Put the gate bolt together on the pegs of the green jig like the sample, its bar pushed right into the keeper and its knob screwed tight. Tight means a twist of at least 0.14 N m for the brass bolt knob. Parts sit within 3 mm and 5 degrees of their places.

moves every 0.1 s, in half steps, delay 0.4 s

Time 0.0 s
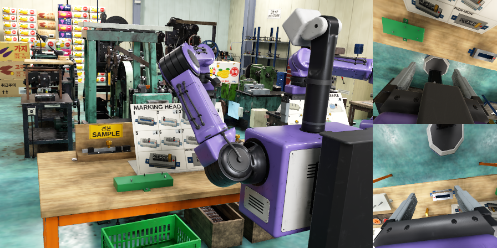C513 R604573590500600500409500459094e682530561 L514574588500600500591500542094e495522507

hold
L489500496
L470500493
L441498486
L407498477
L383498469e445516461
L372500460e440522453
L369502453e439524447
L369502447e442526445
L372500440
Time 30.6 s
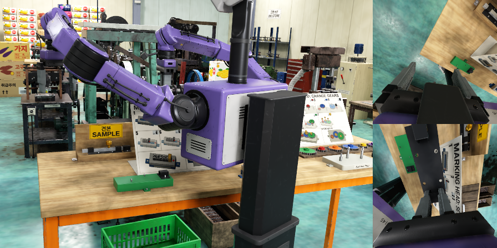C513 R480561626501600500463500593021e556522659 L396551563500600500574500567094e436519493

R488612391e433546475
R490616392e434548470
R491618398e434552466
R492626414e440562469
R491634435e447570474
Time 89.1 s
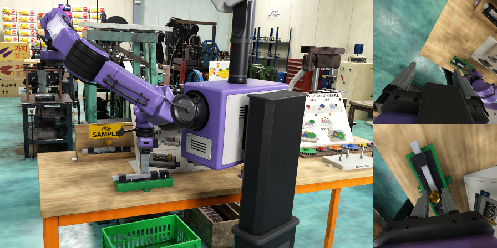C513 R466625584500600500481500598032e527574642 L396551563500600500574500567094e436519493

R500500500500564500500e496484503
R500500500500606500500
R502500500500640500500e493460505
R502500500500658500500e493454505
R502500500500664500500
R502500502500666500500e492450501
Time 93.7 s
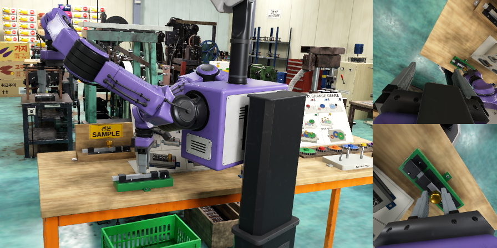C513 R466625584500600500495500400032e524542638 L396551563500600500574500567094e436519493

R500502500500336500500e508558511
R500500500500334500500e505556505
R502500500500334500500
R502500500500334502500e507554503
R500500500500334502500e506554499
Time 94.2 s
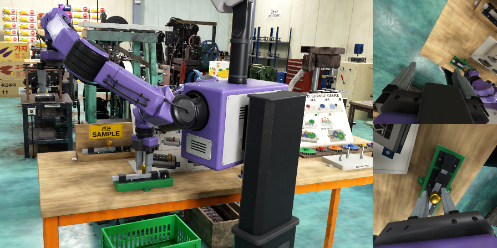C513 R466625584500600500586500450032e524554642 L396551563500600500574500567094e436519493

R500502500500336502500
R500500500500336500500e507554495
R500500500500340500500
R500500500500360500500e507544495
R500500500500388500500
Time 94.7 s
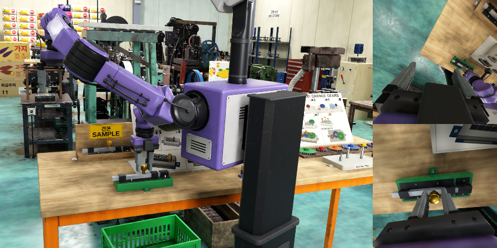C513 R466625584500600500584500554032e526564643 L396551563500600500574500567094e436519493

R500500500500428502500
hold
R502500500500484500500
hold
hold
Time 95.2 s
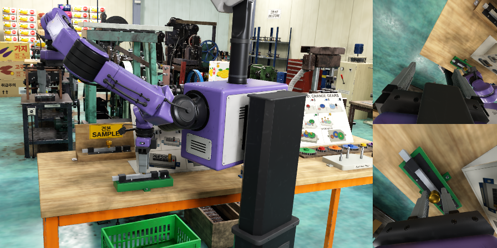C513 R466625584500600500496500600032e527573642 L396551563500600500574500567094e436519493

R500500500
R500500500500502500467
R500500500500508500500
R500500500500522500500e500498500
R502500500500562500500
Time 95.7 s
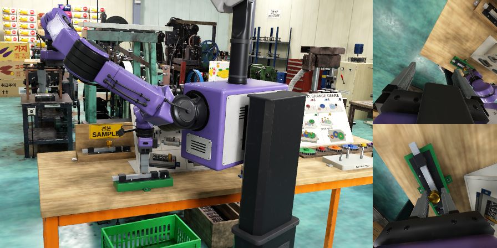C513 R466625584500600500485500599032e527574642 L396551563500600500574500567094e436519493

R502500500500606500500e497474505
R500500500500640500500
R500500502500656500500e495456507
R500500502500662500500e495456505
R502500502500664500500
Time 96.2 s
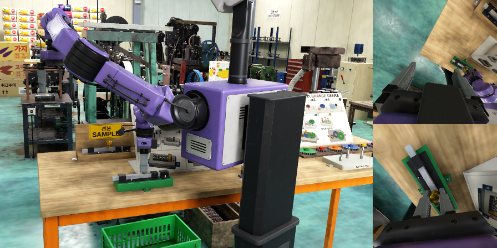C513 R466625584500600500509500600024e527572642 L396551563500600500574500567094e436519493

R502500502500666500500e494452501
R502502502500666500500
R502500502500666500500e493448497
R502500502500666500500e495446495
R502500502500666500500e497448494
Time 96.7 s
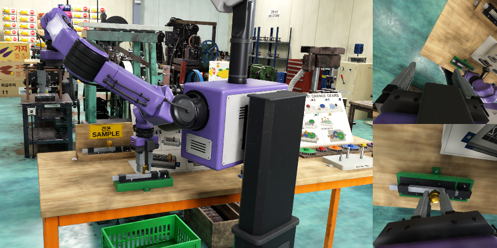C513 R466625584500600500586500551024e526565643 L396551563500600500574500567094e436519493

R504500501500666500500
R504500501500666500500e496442487
R504500501500666500500e495442483
R504500501500666498500
R504500501500666498500e496442476
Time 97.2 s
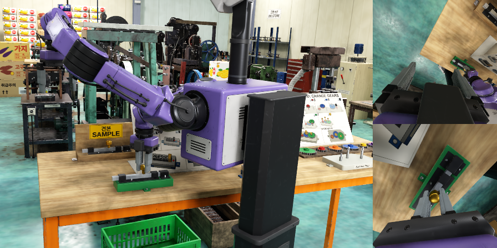C513 R466625584500600500585500448024e524555642 L396551563500600500574500567094e436519493

R504500501500666498500
R506500501500666498500e497442470
R504500499500666500500
R504500499500666500500e500442464
R504500499500666500500
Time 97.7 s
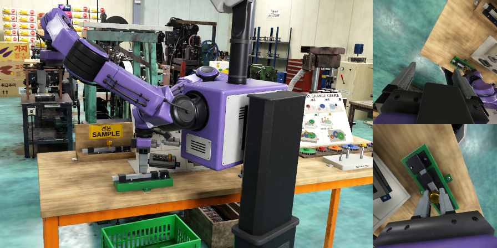C513 R466625584500600500493500400024e524544639 L396551563500600500574500567094e436519493

R504500499500662500500e501446455
R502500500500642500500
R502500500500612500500
R500500500500572500500
hold
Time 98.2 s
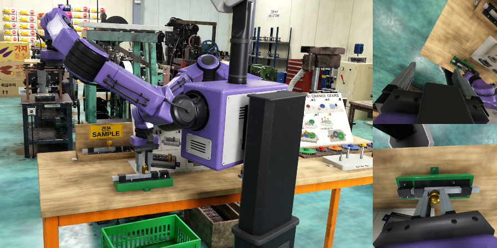C513 R466625584500600500408500460024e523532632 L396551563500600500574500567094e436519493

R500500500500516500500
hold
hold
hold
R500500500500492500515
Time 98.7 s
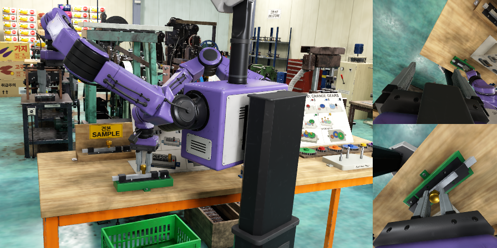C513 R466625584500600500402500520024e523525625 L396551563500600500574500567094e436519493

R502500500500478500509e500510512
R502500500500438500500
R502500500500396500500e499540541
R502500500500362500500
R502500500500344500500e500560551
R500500502500338500500
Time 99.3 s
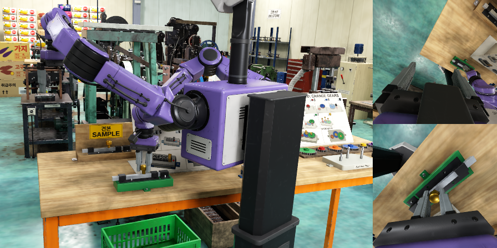C513 R466625584500600500402500518024e523525625 L396551563500600500574500567094e436519493

R500500500500336500500e501566542
R500500500500336500500
R500502502500336500500e504562534
R500502502500336500500e503562528
R500502502500336500500
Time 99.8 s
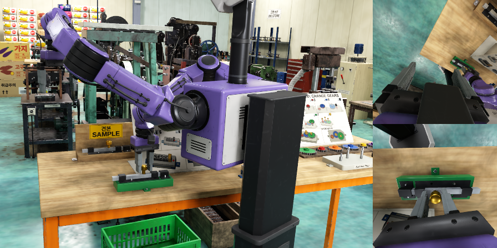C513 R466625583500600500420500440033e523534633 L396551563500600500574500567094e436519493

R500500500500336500500e503562520
R500500500500336502500
R500500500500336502500e507560517
R500500500500336502500
R500500500502336500500e505560507
